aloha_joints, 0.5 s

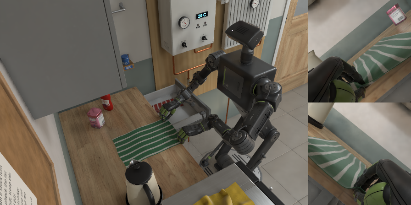R joints -5 39 -22 127 -8 -40 43, 461 -183 919, 57 12 -81, 79 17 58, 0, tips 16 44 121, 20 59 125, 4 58 124, -13 57 122, -27 59 110. L joints 73 26 -117 121 -14 -87 109, 460 18 920, 56 -11 -82, -80 16 -57, 0, tips 16 -46 121, 20 -59 124, 4 -57 123, -13 -56 122, -28 -58 109. Torso joints 462. Base. Camera 939 875 2002, -28 -73 -62, -90 43 -9
[1.281, 0.449, -2.035, 2.106, -0.243, -1.511, 1.907, 0.00, 0.016, -0.046, 0.121, 0.020, -0.059, 0.124, 0.004, -0.057, 0.123, -0.013, -0.056, 0.122, -0.028, -0.058, 0.109, -0.082, 0.675, -0.386, 2.224, -0.138, -0.704, 0.754, 0.00, 0.016, 0.044, 0.121, 0.020, 0.059, 0.125, 0.004, 0.058, 0.124, -0.013, 0.057, 0.122, -0.027, 0.059, 0.110, 0.462, 0.000, 0.000, 0.000]

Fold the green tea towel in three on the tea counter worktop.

[1.305, 0.457, -2.008, 2.121, -0.159, -1.490, 1.874, 0.00, 0.018, -0.062, 0.113, 0.020, -0.044, 0.119, 0.004, -0.053, 0.122, -0.013, -0.054, 0.122, -0.028, -0.056, 0.109, -0.026, 0.704, -0.411, 2.244, -0.056, -0.794, 0.734, 0.00, 0.018, 0.063, 0.112, 0.020, 0.044, 0.120, 0.004, 0.053, 0.122, -0.013, 0.053, 0.122, -0.027, 0.055, 0.110, 0.462, 0.000, 0.000, 0.000]
